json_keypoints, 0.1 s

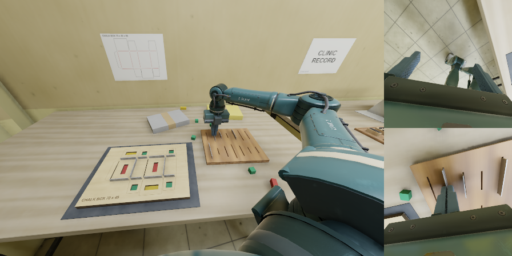R 468 -432 36, 0 0 -100, -52 -86 0, 1. L 360 369 127, 0 0 -100, 30 -95 0, 110. Base. Head -34 35. Camera 102 -50 421, 68 -46 -57, -56 -83 0
{"right": {"points": [467.2, -431.7, 155.7, 473.1, -422.6, 35.7, 462.0, -441.0, 35.7]}, "left": {"points": [359.8, 369.0, 247.1, 379.5, 307.2, 127.0, 340.9, 431.3, 127.2]}, "base": [0.0, 0.0, 0.000], "head": [-0.598, 0.603]}

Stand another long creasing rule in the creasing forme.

{"right": {"points": [466.8, -431.8, 160.7, 472.7, -423.2, 40.7, 462.4, -440.4, 40.7]}, "base": [-0.1, -0.1, 0.000]}
